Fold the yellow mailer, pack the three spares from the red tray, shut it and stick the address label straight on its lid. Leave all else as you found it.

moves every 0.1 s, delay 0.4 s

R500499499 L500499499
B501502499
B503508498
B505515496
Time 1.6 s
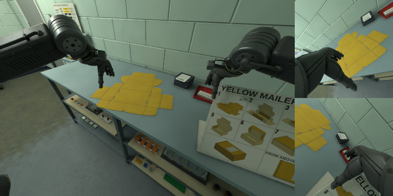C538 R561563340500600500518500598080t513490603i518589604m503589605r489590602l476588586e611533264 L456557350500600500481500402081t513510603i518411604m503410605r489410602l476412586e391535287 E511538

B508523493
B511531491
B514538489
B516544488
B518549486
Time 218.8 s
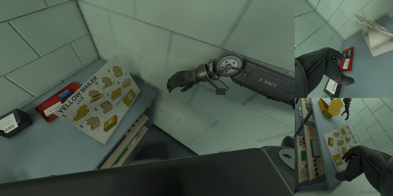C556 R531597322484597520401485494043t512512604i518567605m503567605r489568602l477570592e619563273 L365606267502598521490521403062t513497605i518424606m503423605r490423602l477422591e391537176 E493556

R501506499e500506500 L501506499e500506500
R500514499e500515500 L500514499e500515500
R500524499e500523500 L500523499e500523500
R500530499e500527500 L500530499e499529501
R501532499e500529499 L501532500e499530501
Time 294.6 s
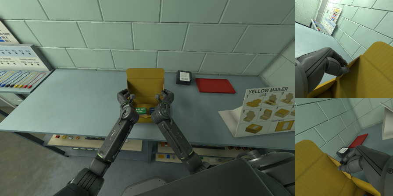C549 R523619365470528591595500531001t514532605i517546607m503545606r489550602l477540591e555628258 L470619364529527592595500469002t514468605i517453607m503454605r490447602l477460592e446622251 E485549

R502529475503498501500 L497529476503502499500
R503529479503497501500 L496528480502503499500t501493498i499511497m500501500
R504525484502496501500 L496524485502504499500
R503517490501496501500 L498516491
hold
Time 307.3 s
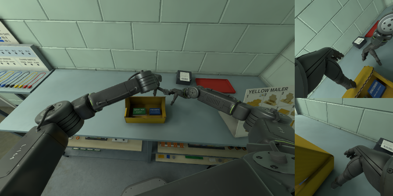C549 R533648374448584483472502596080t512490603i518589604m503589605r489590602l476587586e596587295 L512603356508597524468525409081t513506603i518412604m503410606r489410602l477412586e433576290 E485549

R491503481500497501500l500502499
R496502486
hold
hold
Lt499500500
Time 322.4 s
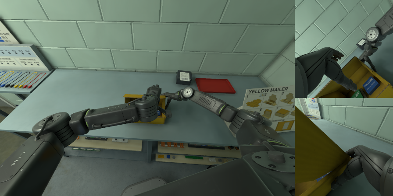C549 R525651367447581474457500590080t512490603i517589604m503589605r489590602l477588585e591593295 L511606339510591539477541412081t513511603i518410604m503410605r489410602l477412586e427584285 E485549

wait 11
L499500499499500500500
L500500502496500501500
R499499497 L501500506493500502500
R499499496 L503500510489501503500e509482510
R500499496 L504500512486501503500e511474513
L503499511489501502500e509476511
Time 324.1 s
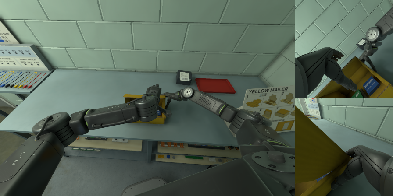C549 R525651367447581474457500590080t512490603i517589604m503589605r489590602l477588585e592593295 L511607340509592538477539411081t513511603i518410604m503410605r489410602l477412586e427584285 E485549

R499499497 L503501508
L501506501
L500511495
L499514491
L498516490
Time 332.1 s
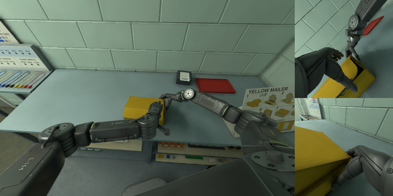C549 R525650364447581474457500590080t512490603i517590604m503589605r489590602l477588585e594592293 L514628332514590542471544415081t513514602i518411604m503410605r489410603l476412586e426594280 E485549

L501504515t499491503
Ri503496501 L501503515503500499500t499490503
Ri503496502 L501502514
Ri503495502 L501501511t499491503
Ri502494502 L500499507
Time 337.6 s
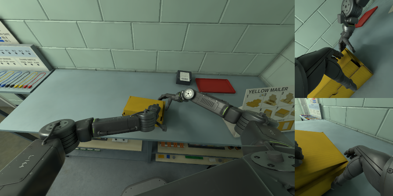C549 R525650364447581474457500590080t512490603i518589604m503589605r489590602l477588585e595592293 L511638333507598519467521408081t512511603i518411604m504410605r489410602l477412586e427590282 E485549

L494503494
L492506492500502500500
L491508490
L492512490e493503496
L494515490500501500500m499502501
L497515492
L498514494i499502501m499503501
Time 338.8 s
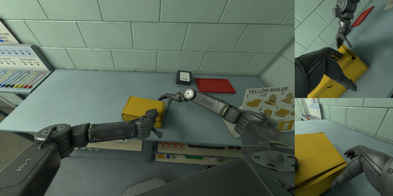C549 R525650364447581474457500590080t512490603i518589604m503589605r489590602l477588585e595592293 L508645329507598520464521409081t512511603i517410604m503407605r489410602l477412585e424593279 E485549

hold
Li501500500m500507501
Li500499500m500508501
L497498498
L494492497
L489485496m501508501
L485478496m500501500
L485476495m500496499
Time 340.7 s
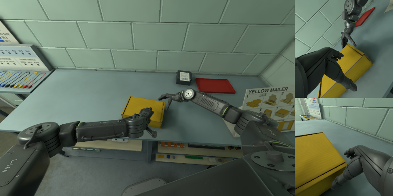C549 R525650364447581474457500590080t512490603i518589604m503589605r489590602l477588585e595592293 L501637326507598519464521409081t512511603i518411604m503410605r489410602l477412585e416588279 E485549

R536476487501521499500i500499500r500499500l500499501 L464465489498493494500t500494501m500502500l500501501e465483487
R543470486502520498500 L451477486497490492500t500496501i500504501r500505500l500502501e455491474
R545468489504519497500t500502501i500497501m500497500r500497500l500498501 L445485484497489491500t500490502i500505501m500502500r500505500l500505502e451495465
R544472495507517495500t500504501i500496501m500498500r500497500l500498501 L442490484497488490500t500498500i500501500r500502500l500501500e451495459
R540479502510515492500t500511503i499490502m500496501r500495500l500497502 L442492484497489490500t500497499i500505499m500508500r500506500l500503502e453493454
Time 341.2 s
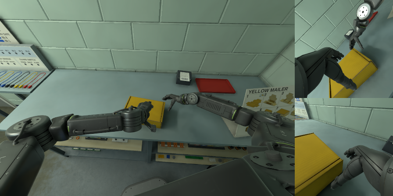C549 R534647362443581489481500598080t512490603i518589604m503589605r489590602l477588585e606583287 L497620325509598519467521408081t512508604i518413605m503413605r489413602l477414587e408580279 E485549

R534486508513513490500t500504501i500497501m500496501l500499501 L442492485497489490500t500499499i500503499m500511500l500506503e455490450
R529490513515511488500t500508502i500495501r500494500l500496502 L442492484497489490500t500495500i500505500m500507500r500505500l500509504e459486447
R526494515516510487500t500498499i500500499m500499500r500499500l500499500 L442492484497488490500t500495500i500505500m500505500r500505500l500507502
R524496516517510487500t500500499i500497499m500496499r500496500l500497501 L442492483497488490500t500492500i500508500m500505500r500505500
R523498517517510487500i500498499r500496500l500500501e496520492 L442491483497488490500t500496500i500510500m500505500r500505500l500505500
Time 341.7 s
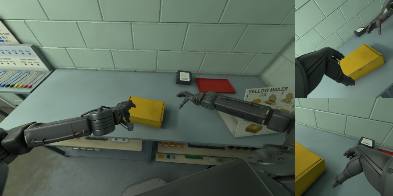C549 R553636361449585511506491599074t512496605i517581606m503586605r489585602l477585587e616573277 L475613319520596518486521403069t513500605i517420605m504419605r489420602l476417589e388577262 E485549

R523498517517509487500t500504499i500495500m500496500l500495503e493524493 L442491483496489491500t500494500i500506500m500507500r500505500l500505500
R523499518517509487500i500495500m500495500r500496500l500493503e491527493 L443491484496489491500i500505500r500505500l500506500
R523499518517509487500t500506500i500494500m500495500r500496500l500496502 L443491484497489491500t500494500i500505500m500507500r500507500l500505500
R523500518517510486500t500505500i500495500m500495500r500496500l500497501 L443491484497488490500t500491500i500505500l500505500
R523500517517510486500t500505500i500494500m500495500r500496500l500494501 L443492484497488490500t500494500i500507500m500507500r500507500l500505500
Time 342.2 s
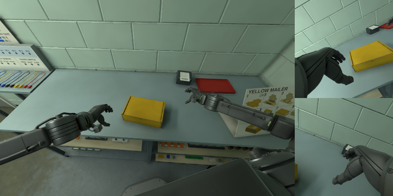C549 R564633369468587538516466593068t513498605i518578605m503580605r489579602l477582589e616579273 L450610313532593518506517402051t513493605i517431605m504429605r489428602l477429592e374569236 E485549

R523501517516510486500t500505500m500495500r500495500l500495501 L443491484497489490500t500491500l500505500
R523501517516509487500t500505500i500495500m500495500r500495500l500497500 L443491484497489490500t500494500i500507500m500507500r500507500l500505500
R523501518516509487500t500505500i500496500m500495500r500495500l499501499 L443491484497489490500t500496500l500505500
R523501517516509487500t500504500i500495500m500495500r500495500l499499498 L444492484498489491500t500496500i500505500m500505500r500505500l500505500
R520501515515508488500t500504500m500495500r500495500l499496498 L451492486498490492500t500496500i500505500m500505500r500505500l500505500
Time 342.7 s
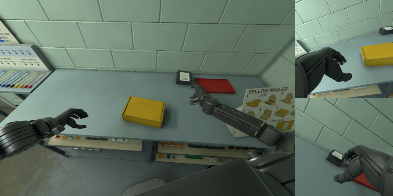C549 R575633378491578561517441579052t513506604i518569605m504573605r489573602l477571593e610592270 L426606306542589520524510403032t513483605i517439605m504438605r489437602l477437592e371557211 E485549

R515501512512507490500t500504500m500495500r500495500 L460493488498491494500t500495500i500505500m500505500r500505500l501505500
R509501507t500504500l500500499 L476495492499495496500i500503500m500502500r500505500
Rt500508499i500496500l499500500 L489498496t501489497i500506498m500503499r500503500
Rt500501500i500499500 Lt500498500i500501500m500502500l500501500
Rt500507499i500497500m500498500l500499500 Lt500493498i500504499m500502499
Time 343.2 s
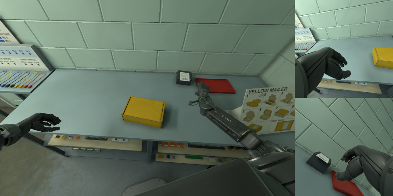C549 R585632386512562578513421560038t513513604i517563605m504565605r489565602l477565592e600604270 L403603300550583524540502408017t513476605i517447605m504447605r489446602l476445592e374550196 E485549

R501500499501500500500t500498500i500502500m499500500 Lt501488496i500507498m500504499
Lt500503501i500499501m500500501
Rm500501500 L500499499i500496501m500499501
hold
hold
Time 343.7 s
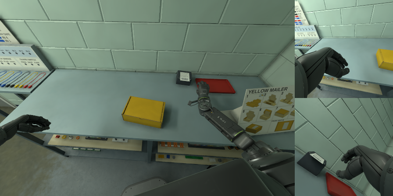C549 R586632388517558580512418557028t513520604i517560605m503561605r489562602l477564592e599606270 L398602299552582525543500410000t513465602i517454604m504451604r489450602l477448592e374549195 E485549

hold
hold
L501500499
R501500500 L502500499
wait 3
B501500500
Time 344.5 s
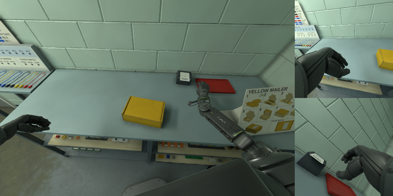C549 R586632388517557580512418556033t513517604i517562605m503562605r489562602l477564592e599606270 L398602299552582525543500410009t513471605i517450605m504450605r489450602l477448592e374549195 E485549

B508502501
B522506502
B535510502
B543512503
B543512503
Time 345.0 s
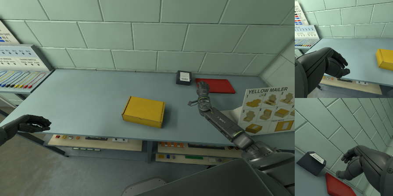C549 R586632388517557580512418556033t513517604i517562605m503562605r489562602l477564592e598606272 L398602299552582525543501410009t513471605i517450605m504450605r489450602l477448592e373549196 E485549

B537510503
L502498495500500500500 B524507502
hold
hold
L503497496
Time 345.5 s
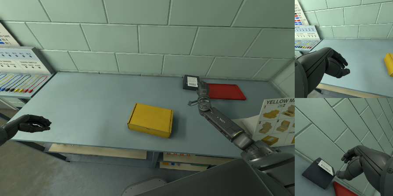C549 R587633387517558580511418557033t513517604i517562605m503562605r489562602l477564592e600606268 L399603298552582524543500410009t513471605i517450605m504450605r489450602l477448592e375549193 E485549

hold
hold
hold
hold
hold
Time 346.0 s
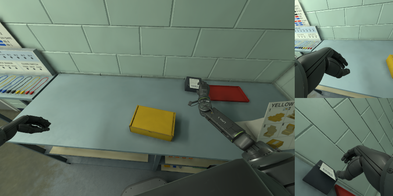C549 R586632388517557580512418556033t513517604i517562605m503562605r489562602l477564592e598606272 L398602299552582525543500410009t513471605i517450605m504450605r489450602l477448592e373549196 E485549

hold
hold
hold
hold
hold
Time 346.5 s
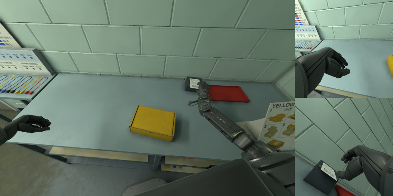C549 R587632388517557580512418556033t513517604i517562605m503562605r489562602l477564592e598606271 L398602299552582525543500410009t513471605i517450605m504450605r489450602l477448592e374549195 E485549

Rt500498501i500502501
Rt500492502i501510502m500506501r500493497l500498500
Rt500483501i502519501m501515501r501477484l502485496
Rt500478499i502520499m502522501r502472467l505472482
Rt500481497i502516497m502521499r502481461l505472464
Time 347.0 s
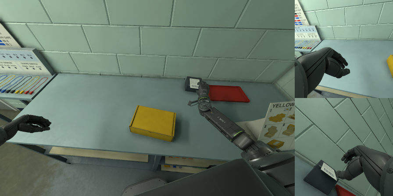C549 R587632388517557580512418556034t512516604i518563605m503562605r489562602l477564592e599606270 L398602299552582524543500410009t513471605i517450605m504450605r489450602l477448592e374549195 E485549

Rr501494471l502486465
Ri500504499l501497481
hold
Rl501500498
Rr500500499
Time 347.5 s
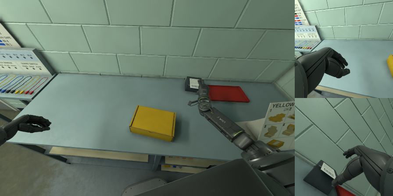C549 R587632388517557580512418556080t512491604i520588605m505588606r491533560l482532558e599606270 L398602299552582524543500410009t513471605i517450605m504450605r489450602l477448592e374549195 E485549

hold
Rt500504502i500497501m500497500l500500498
R501502501t500508502i500498500m500498500
R501506503t500516503i500495502m500494501r500501498l500500498
R502510506t500507500i500495500m500495500r500501500l500501500
R502512508t500506499i500491500m500493499
R502513508t500505499i500489500m500489500r500500501l500500501
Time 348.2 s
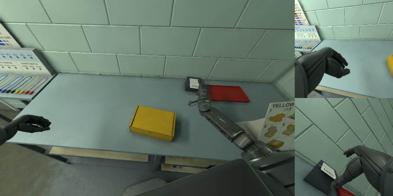C549 R587633388517557580512418556080t512493604i520587605m505588605r492533556l482532550e598606271 L398602299552582524543500410009t513471605i517450605m504450605r489450602l477448592e374549195 E485549

R502513508i500489500m500488500
R502514509t500506500i500488500m500488500
R502514511t500508500i500489500m500488500
R503516514t500505500i500499500m500498500
R504517517t501516498i500495499m500494499r500500498l500500498
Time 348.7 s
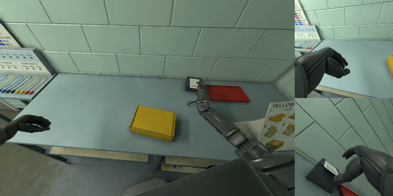C549 R588638392517557580512418556053t512506604i520571606m505573605r492534556l482533550e594608274 L398602299552582524543500410009t513471605i517450605m504450605r489450602l477448592e374549195 E485549

R504515517t500501500i500497500m500497500r500499500l501500500
R503512514t500499500i500499500m500498500
R503506509t501511498i500493499m500493499r500500499l500500499
Rt500500501i500499500m500499500r500501500l499500500
Rt501509499i500495499m500495499r500501499l500500499
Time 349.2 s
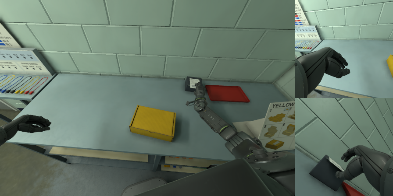C549 R589645399517557580512418556033t513517604i520562605m505563605r492533555l482533550e588608282 L398602299552582524543500410009t513471605i517450605m504450605r489450602l477448592e374549194 E485549

Rt499499501i500499501m500498501r500500501l500500501
Rt500503500i500496500m500496500
Rt499502501i500497501m500496501
Rt500504500i500495500m500495500
Rt500504500i500495500m500495500
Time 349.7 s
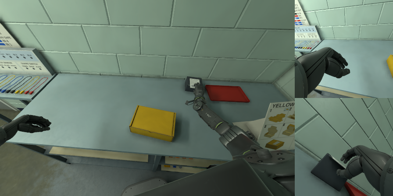C549 R589647400517557580512418556023t513523604i520558605m505558605r492534555l482533549e585608286 L398602299552582524543500410009t513471605i517450605m504450605r489450602l477448592e374549194 E485549

Rt500505500i500494500m500495500
Rt500504500i500494500m500495500
Rt500504500i500494500m500495500
Rt500505500i500494500m500495500
Rt500505500i500499500m500499500
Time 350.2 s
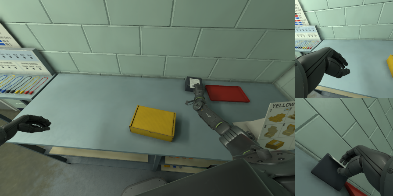C549 R589647400517557580512418556012t513527605i520551606m505551605r492534555l482533550e585608286 L398602299552582524543500410009t513471605i517450605m504450605r489450602l477448592e374549194 E485549

Rt500505500i500500499
Ri500497499m500498499
Rt500507497i499492498m500494498r500500499l501500499
Rr500500498l501500498
Rt500508497m499494498
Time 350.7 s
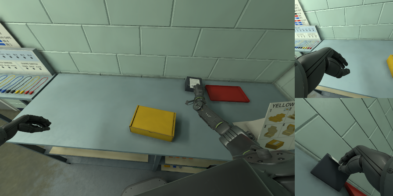C549 R589646400517557580512418556002t513533605i520548606m505548606r492534555l482533550e586608286 L398602299552582524543500410009t513471605i517450605m504450605r489450602l477448592e374549195 E485549

hold
Rt501508497
hold
Rr500501499l500501499
hold
R500500497
R499497492
R498494485
R496489476
R495482470i499495498m500496498
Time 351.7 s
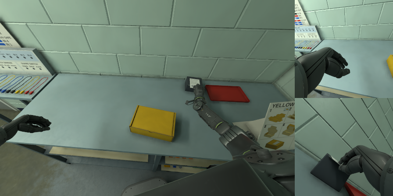C549 R589646400517557580512418556000t513534604i521545606m505547606r492534553l482534547e586608286 L398602299552582524543500410009t513471605i517450605m504450605r489450602l477448592e374549195 E485549

R494473471t500505498i499495498
R495465475t501506498i498495498m500497498
R496455482t501507497i498495498m500497498r500500499
R494449487501499500500t501509497i498494498m500496498l500500499e526482486
R486448486501498500500t501510496e525479491
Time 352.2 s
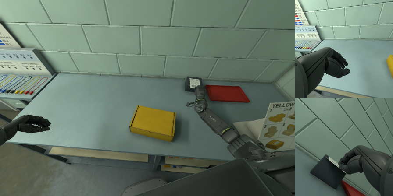C549 R588641392517558580512418556000t513537603i520542605m505543604r492534553l482534547e593609275 L398602299552582525543500410009t513471605i517450605m504450605r489450602l477448592e374549195 E485549

R474454482501496500500t501510496i498493497m500495498e521481493
R459469477501494500500t502511495i498492496m499495497r500500499e511491493
R448483474501493500500t502512495m499494497e502501493
R443494473501492500500t502513494i497492497l500500499e494509493
R441498472501492500500t502514494i497492497m500494497e490513494
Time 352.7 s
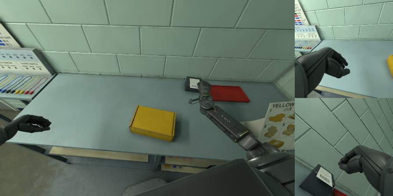C549 R582621384515557580511418556000t513538603i520542605m505543604r492534552l482534547e603602267 L398602299552582524543500410009t513471605i517450605m504450605r489450602l477448592e374549195 E485549

R440499472501492500500t502515493i497491496m500493496r500501499e487515494
R440499471501492501500t502516492i497489495e485516495
R440499471502491501500t502516492m499492496e482518496
R440499471502491500500t502517491m498492495e481518497
R440499472501491500500t502518490i495490495m498491495r500500499l500501499e478519498
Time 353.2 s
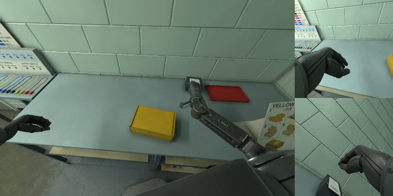C549 R559617373507557582504418557000t513539602i520542605m506542604r492535551l482534546e602605264 L398602299552582524543500410009t513471605i517450605m504450605r489450602l477448592e374549195 E485549

R440499472501491500500t502519490i495489495e476519498
R440499472501491501500i495490495m501492496e473519498
R440500471501491501500t504515491i497488494e471519498
R440499471501491500500t505515490i498487493m501494496r499500499e470518498
R441499471501492500500t504516490m501494496l500500499e468518498
